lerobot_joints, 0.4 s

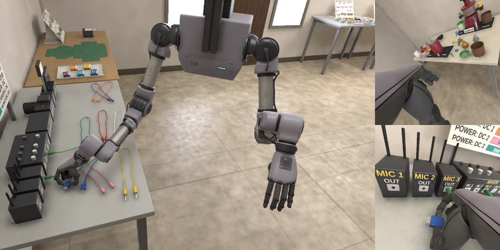R joints 15 12 66 -23 -62 99, 545 -469 18, 33 8 -94, 8 -99 -6, 7, tips 15 31 108, 22 62 109, 5 45 63, -12 43 56, -28 40 51. L joints 19 13 118 13 -99 6, 522 322 262, 0 0 -100, -100 0 0, 96, tips 15 12 123, 26 -106 124, 5 -106 125, -16 -106 122, -40 -102 103. Torso joints 587. Base. Camera 1148 183 897, -80 -19 -57, -28 96 6
{"right_j1.pos": 15.2, "right_j2.pos": 12.4, "right_j3.pos": 65.5, "right_j4.pos": -22.6, "right_j5.pos": -61.6, "right_j6.pos": 98.9, "right_grip.pos": 7, "right_thumb_x.pos": 15.0, "right_thumb_y.pos": 31.1, "right_thumb_z.pos": 107.6, "right_index_x.pos": 22.2, "right_index_y.pos": 61.5, "right_index_z.pos": 109.4, "right_middle_x.pos": 5.0, "right_middle_y.pos": 45.0, "right_middle_z.pos": 63.0, "right_ring_x.pos": -11.7, "right_ring_y.pos": 42.6, "right_ring_z.pos": 56.1, "right_little_x.pos": -27.8, "right_little_y.pos": 40.4, "right_little_z.pos": 50.7, "left_j1.pos": 18.9, "left_j2.pos": 13.1, "left_j3.pos": 117.8, "left_j4.pos": 12.6, "left_j5.pos": -99.0, "left_j6.pos": 6.2, "left_grip.pos": 100, "left_thumb_x.pos": 15.1, "left_thumb_y.pos": 12.0, "left_thumb_z.pos": 123.1, "left_index_x.pos": 25.9, "left_index_y.pos": -105.5, "left_index_z.pos": 124.4, "left_middle_x.pos": 5.0, "left_middle_y.pos": -106.3, "left_middle_z.pos": 125.3, "left_ring_x.pos": -16.1, "left_ring_y.pos": -106.3, "left_ring_z.pos": 121.7, "left_little_x.pos": -39.7, "left_little_y.pos": -102.1, "left_little_z.pos": 103.1, "t1.pos": 587.0, "forward.pos": 0.0, "left.pos": 0.0, "turn_left.pos": 0.0}

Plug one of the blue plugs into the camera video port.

{"right_j1.pos": 13.6, "right_j2.pos": 12.9, "right_j3.pos": 71.9, "right_j4.pos": -21.8, "right_j5.pos": -66.1, "right_j6.pos": 101.0, "right_grip.pos": 0, "right_thumb_x.pos": 16.7, "right_thumb_y.pos": 38.2, "right_thumb_z.pos": 104.7, "right_index_x.pos": 21.2, "right_index_y.pos": 53.5, "right_index_z.pos": 105.3, "right_middle_x.pos": 5.0, "right_middle_y.pos": 45.0, "right_middle_z.pos": 63.5, "right_ring_x.pos": -11.6, "right_ring_y.pos": 42.5, "right_ring_z.pos": 56.2, "right_little_x.pos": -27.6, "right_little_y.pos": 39.6, "right_little_z.pos": 51.2, "left_j1.pos": 18.9, "left_j2.pos": 13.1, "left_j3.pos": 117.8, "left_j4.pos": 12.5, "left_j5.pos": -99.0, "left_j6.pos": 6.1, "left_grip.pos": 100, "left_thumb_x.pos": 15.0, "left_thumb_y.pos": 12.0, "left_thumb_z.pos": 123.1, "left_index_x.pos": 25.9, "left_index_y.pos": -105.4, "left_index_z.pos": 124.4, "left_middle_x.pos": 5.0, "left_middle_y.pos": -106.2, "left_middle_z.pos": 125.3, "left_ring_x.pos": -16.1, "left_ring_y.pos": -106.3, "left_ring_z.pos": 121.7, "left_little_x.pos": -39.7, "left_little_y.pos": -102.0, "left_little_z.pos": 103.2, "t1.pos": 587.1, "forward.pos": -0.1, "left.pos": 0.1, "turn_left.pos": 0.0}
